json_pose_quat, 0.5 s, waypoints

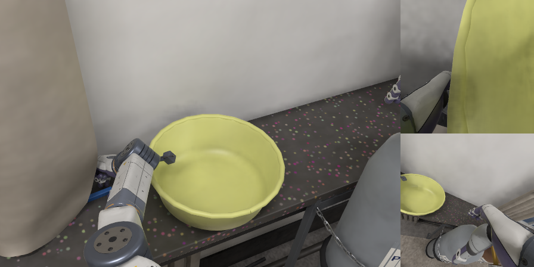R 502 -137 433, 0 0 -100, 100 0 0, 96, tips 15 -12 123, 21 106 124, 4 106 125, -13 107 122, -28 104 102. L 730 423 18, -13 30 -95, -92 -40 0, 30, tips 15 -25 124, 23 -69 126, 6 -70 125, -10 -40 66, -21 -39 60. Base. Camera -10 330 919, 71 -14 -69, -13 -99 6
{"right": {"position": [0.502, -0.137, 0.433], "rotation": [0.000, 0.707, 0.707, 0.001], "gripper": 0.096, "thumb": [0.015, -0.012, 0.123], "index": [0.021, 0.106, 0.124], "middle": [0.004, 0.106, 0.125], "ring": [-0.013, 0.107, 0.122], "little": [-0.028, 0.104, 0.102]}, "left": {"position": [0.730, 0.423, 0.018], "rotation": [0.091, -0.825, 0.540, 0.138], "gripper": 0.030, "thumb": [0.015, -0.025, 0.124], "index": [0.023, -0.069, 0.126], "middle": [0.006, -0.070, 0.125], "ring": [-0.010, -0.040, 0.066], "little": [-0.021, -0.039, 0.060]}, "base": [0.000, 0.000, 0.000]}

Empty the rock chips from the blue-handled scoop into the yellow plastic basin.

{"right": {"position": [0.503, -0.136, 0.433]}, "left": {"rotation": [0.090, -0.825, 0.540, 0.140], "gripper": 0.021, "thumb": [0.015, -0.029, 0.124], "index": [0.023, -0.064, 0.125], "middle": [0.006, -0.065, 0.125]}}
